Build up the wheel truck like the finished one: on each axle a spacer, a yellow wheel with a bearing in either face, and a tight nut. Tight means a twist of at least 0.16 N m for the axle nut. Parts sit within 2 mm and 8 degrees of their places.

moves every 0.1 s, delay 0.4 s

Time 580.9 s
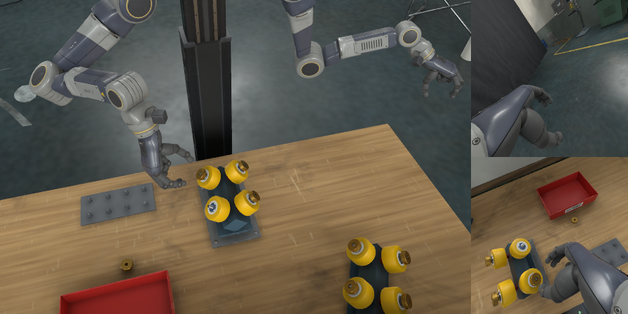C550 R465678390565573521465554423044t515517624i524576626m506576625r490540566l479539559e380651443 L666697485521597486407524526062t515492624i524415625m506415625r490460567l479461559e559680507

R489498487493485502500t500501500i500499500m500499500
R489499488493485502500
R490499489492485502500
R490500488492485502500
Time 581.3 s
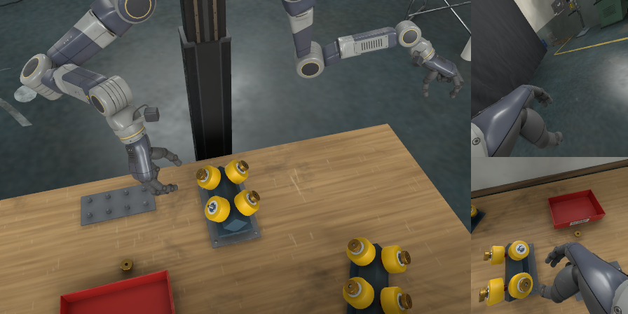C550 R460677385558577527482545412044t515517624i524576626m506576625r490540566l479539559e376647444 L666697485521597486407524526062t515492624i524415625m506415625r490460567l479461559e559680507

R491500488493484502500e498493496
R492501488493484502500
R491502488493485502500
R491502488493485502500
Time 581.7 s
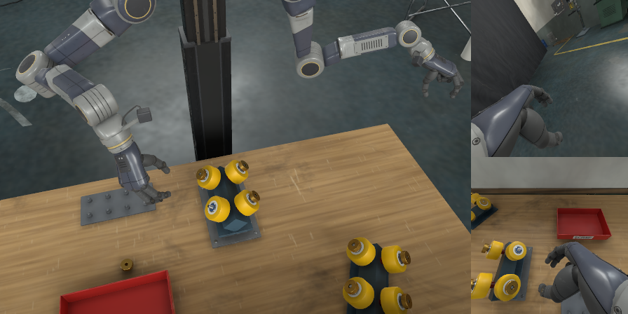C550 R455677380548582531502534406042t515518624i524575626m506575625r490540566l479539559e375645443 L666697485521597486407524526062t515492624i524415625m506415625r490460567l479461559e559680507

R491501489492485502500
R492502489492485501500
R492502489493484502500
R491502489493484502500e501495492
